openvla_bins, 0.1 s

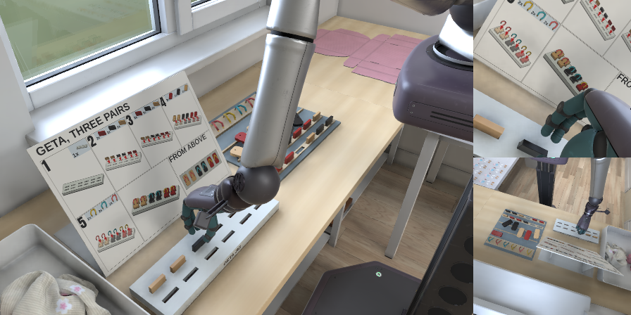R -76 156 838, -7 78 63, -75 -45 47, 21, tips 16 28 125, 23 63 125, 7 63 125, -10 40 66, -21 39 60. Base. Camera 703, 0 -79 -61

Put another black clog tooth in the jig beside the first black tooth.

137 116 139 128 128 127 51 128 128 128 128 128 128 128 128 128 128 128 128 128 128 128 128 128 128
